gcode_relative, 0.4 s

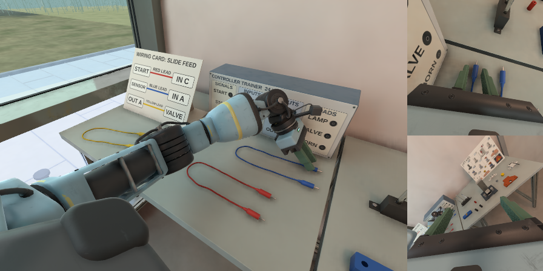R 191 -402 412, 91 4 -42, -15 -89 -42, 110. L 703 133 24, 15 -69 -71, -97 -22 1, 29. Base. Head 45 36. Camera 193 61 423, 57 57 -59, 70 -71 0

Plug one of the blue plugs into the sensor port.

T2 G91 G1 X0.4 Y-1.6 Z-10.2
